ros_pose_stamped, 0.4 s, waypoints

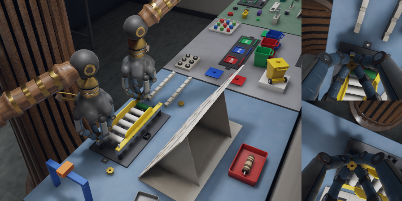R 352 -145 84, 0 1 -100, 37 93 1, 18, tips 0 -18 179, 19 -1 179, 1 20 179, -19 0 178. L 350 112 84, 1 0 -100, 48 88 1, 18, tips 0 19 179, 19 1 179, 0 -19 178, -19 0 178. Base. Camera 917 -655 827, -43 64 -63, 84 54 -3
right_pose: {position: {x: 0.3517, y: -0.1452, z: 0.0843}, orientation: {x: -0.191, y: -0.982, z: -0.005, w: 0.003}}
right_gripper: {position: 0.0181}
right_thumb: {thumb_x: 0.0000, thumb_y: -0.0181, thumb_z: 0.1790}
right_index: {index_x: 0.0191, index_y: -0.0007, index_z: 0.1786}
right_middle: {middle_x: 0.0011, middle_y: 0.0196, middle_z: 0.1790}
right_ring: {ring_x: -0.0189, ring_y: 0.0005, ring_z: 0.1783}
left_pose: {position: {x: 0.3496, y: 0.1119, z: 0.0838}, orientation: {x: 0.246, y: 0.969, z: 0.002, w: 0.003}}
left_gripper: {position: 0.0185}
left_thumb: {thumb_x: 0.0000, thumb_y: 0.0187, thumb_z: 0.1785}
left_index: {index_x: 0.0186, index_y: 0.0006, index_z: 0.1785}
left_middle: {middle_x: 0.0003, middle_y: -0.0194, middle_z: 0.1778}
left_ring: {ring_x: -0.0193, ring_y: 0.0000, ring_z: 0.1784}
base: {forward: 0.0000, left: 0.0000, turn_left: 0.000}

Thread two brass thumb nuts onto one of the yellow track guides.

right_pose: {position: {x: 0.3525, y: -0.1450, z: 0.0843}, orientation: {x: -0.574, y: -0.819, z: -0.003, w: 0.001}}
right_gripper: {position: 0.0037}
right_thumb: {thumb_x: 0.0000, thumb_y: -0.0050, thumb_z: 0.1717}
right_index: {index_x: 0.0020, index_y: 0.0013, index_z: 0.1686}
right_middle: {middle_x: 0.0001, middle_y: 0.0006, middle_z: 0.1681}
right_ring: {ring_x: -0.0019, ring_y: -0.0016, ring_z: 0.1683}
left_pose: {position: {x: 0.3499, y: 0.1114, z: 0.0838}, orientation: {x: 0.622, y: 0.783, z: 0.002, w: -0.001}}
left_gripper: {position: 0.0037}
left_thumb: {thumb_x: 0.0000, thumb_y: 0.0067, thumb_z: 0.1715}
left_index: {index_x: 0.0014, index_y: 0.0009, index_z: 0.1692}
left_middle: {middle_x: -0.0003, middle_y: -0.0042, middle_z: 0.1696}
left_ring: {ring_x: -0.0023, ring_y: 0.0000, ring_z: 0.1684}
base: {forward: -0.0005, left: 0.0003, turn_left: -0.001}
